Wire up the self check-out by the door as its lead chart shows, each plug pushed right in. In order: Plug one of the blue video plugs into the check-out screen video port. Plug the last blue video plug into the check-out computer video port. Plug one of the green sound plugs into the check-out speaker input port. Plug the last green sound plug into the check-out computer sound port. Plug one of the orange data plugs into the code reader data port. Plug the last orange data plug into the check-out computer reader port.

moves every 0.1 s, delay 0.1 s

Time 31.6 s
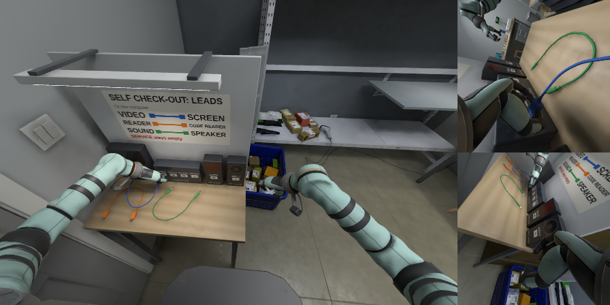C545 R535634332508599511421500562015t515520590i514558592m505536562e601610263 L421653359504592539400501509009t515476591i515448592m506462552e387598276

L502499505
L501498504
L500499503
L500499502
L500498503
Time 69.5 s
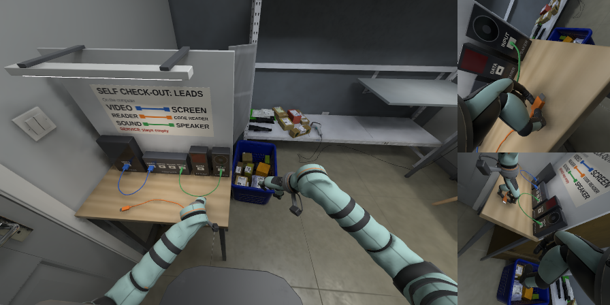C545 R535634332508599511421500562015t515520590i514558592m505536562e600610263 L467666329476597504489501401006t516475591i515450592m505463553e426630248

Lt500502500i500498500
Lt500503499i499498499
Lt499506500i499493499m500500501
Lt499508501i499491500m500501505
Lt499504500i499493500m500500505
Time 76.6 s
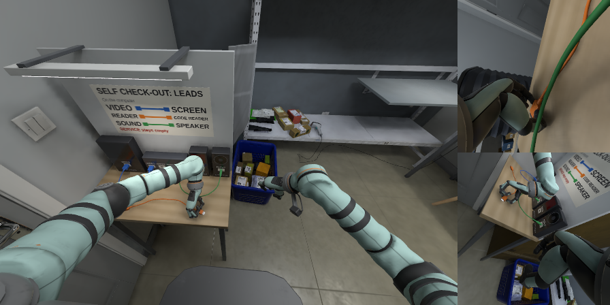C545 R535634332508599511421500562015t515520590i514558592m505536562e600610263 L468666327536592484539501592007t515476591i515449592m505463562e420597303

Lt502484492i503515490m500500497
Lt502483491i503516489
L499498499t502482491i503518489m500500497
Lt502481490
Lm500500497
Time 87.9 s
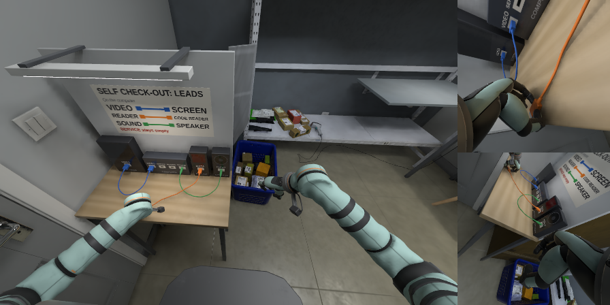C545 R535634332508599511421500562015t515520590i514558592m505536562e601610263 L400664326466592480553501415005t514475591i516450592m505463555e389612251

L504475501500514500500e482483499
L505472502500523500500m500499499
L506467505500530500500
L509469509500533500500
L513475515500534500500
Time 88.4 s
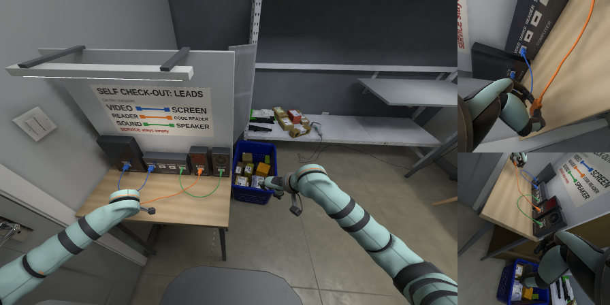C545 R535634332508599511421500562015t515520590i514558592m505536562e601611263 L402649329461592495516501401006t514474591i516450592m505463553e376596251

L518483522500535499500
L520492528500536499500
L521497530500536499500
L520499528500535499500
L519499525500535499500
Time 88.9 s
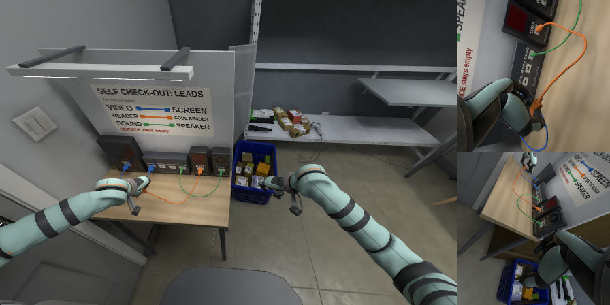C545 R535634332508599511421500562015t515520590i514558592m505536562e601611263 L413644343466592519451500413005t515474591i516450592m505463553e371583262

L518498522500536499500
L516498520500535499500
L514498521500534499500
L513497521500533499500
L515496521501533499500
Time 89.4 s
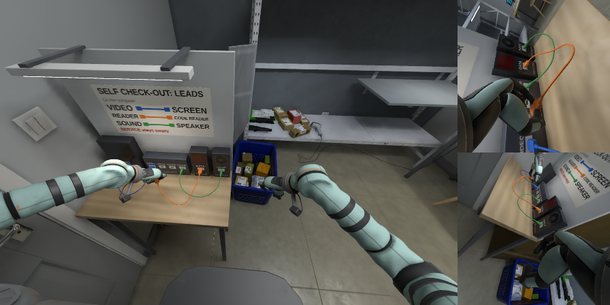C545 R535634332508599511421500562015t515520590i514558592m505536562e601610263 L422644356484592536408499462005t514474591i516450592m505463553e374572278

L516498518501531499500
L512500513500526498500
L508505510500517499500
L506511509501508500500
L505514509
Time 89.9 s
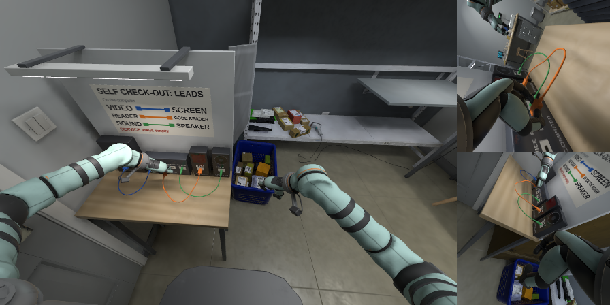C545 R535634332508599511421500562015t515520590i514558592m505536562e601611263 L429646365504592539400501507005t515474591i516450592m505463553e384582287

L503515508
L501512505
hold
hold
hold
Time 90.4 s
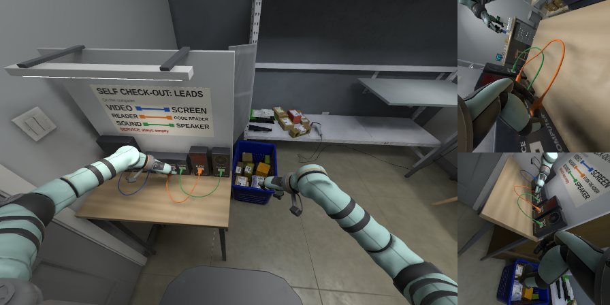C545 R535634332508599511421500562015t515520590i514558592m505536562e601610263 L429653368504592539400501508005t515474591i516450592m505463553e388586289

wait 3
L501498499
hold
L501498499
hold
hold
L500499505497500500500
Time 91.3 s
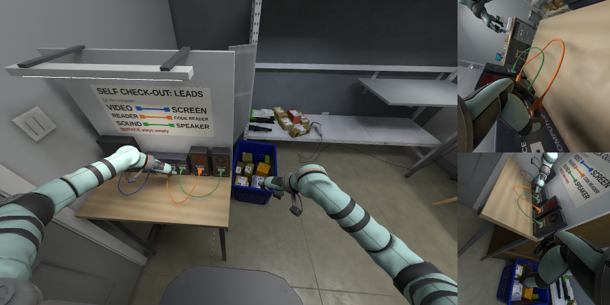C545 R535634332508599511421500562015t515520590i514558592m505536562e601611263 L430653368504592539400501508006t515475591i516450592m505463553e388586289

L500499509495500499500
L501498508
L501498505
L500498504
L500497504
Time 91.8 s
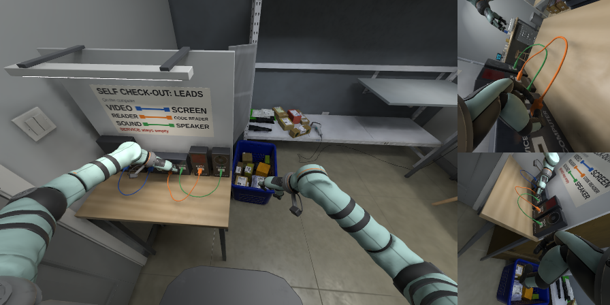C545 R535634332508599511421500562015t515520590i514558592m505536562e600610263 L429653372505594535400503508006t515475591i516450592m505463553e392586294

L500498504
L501498505
L500498505
hold
hold
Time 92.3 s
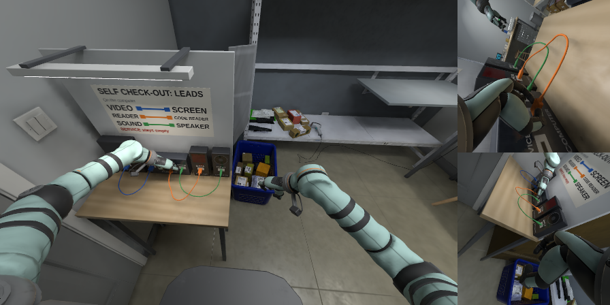C545 R535634332508599511421500562015t515520590i514558592m505536562e600611264 L430653374505594535400502508006t517475591i516450592m505463553e394586296

hold
L499499502
L499499505500502500500
L499498507501504500500
L499498509503503500500
